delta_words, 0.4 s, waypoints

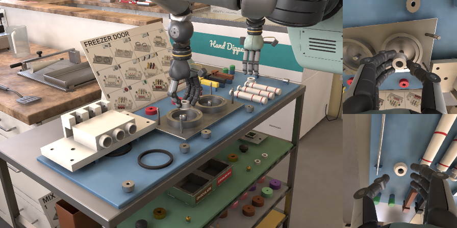R 320 494 1508, -1 100 -3, -36 -3 -93, 47, tips 0 -33 145, 23 32 146, 0 32 146, -23 32 146. L 24 472 1131, 2 100 1, -78 3 -63, 27, tips 0 22 145, 23 -16 146, 0 -23 147, -23 -17 146. Base. Camera 566, -2 42 91, 100 4 0

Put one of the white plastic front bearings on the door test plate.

R left 1 near 1 tipaway 0 close 1t500500500i500499501m500499501r500499501 L left 2 down 16 near 1 tipaway 0 close 15t500496499i500500500m500508498r500500500 B500500500
